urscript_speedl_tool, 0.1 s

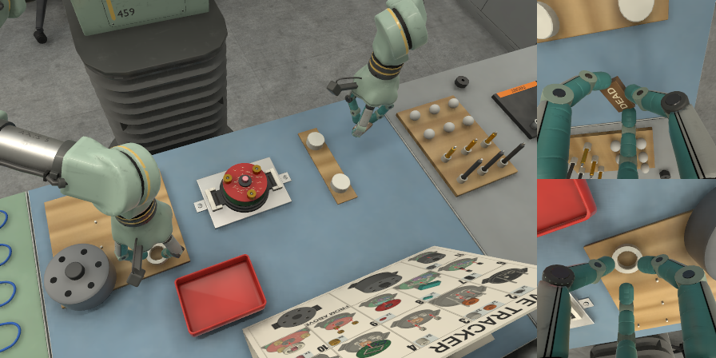R -149 664 245, 0 100 0, -91 0 42, 29, tips 0 -23 147, 20 11 147, -19 11 146. L 255 640 538, 0 100 0, -70 1 72, 26, tips 0 7 146, 27 -12 148, -26 -11 148. Base. Camera 721, 7 86 51, 100 -8 0

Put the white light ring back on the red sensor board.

speedl(in_tool([-0.005, 0.003, 0.054, 0.00, 0.00, 0.00]), a=5) # right
rq_move(159) # right
set_thumb([0.000, 0.000, 0.000]) # right
set_index([0.000, 0.000, 0.000]) # right
set_middle([0.000, 0.000, 0.000]) # right
speedl(in_tool([0.000, 0.000, 0.000, 0.00, 0.00, 0.00]), a=5) # left
rq_move(235) # left
set_thumb([0.000, 0.000, 0.000]) # left
set_index([0.000, 0.000, 0.000]) # left
set_middle([0.000, 0.000, 0.000]) # left
set_base([0.000, 0.000, 0.00])
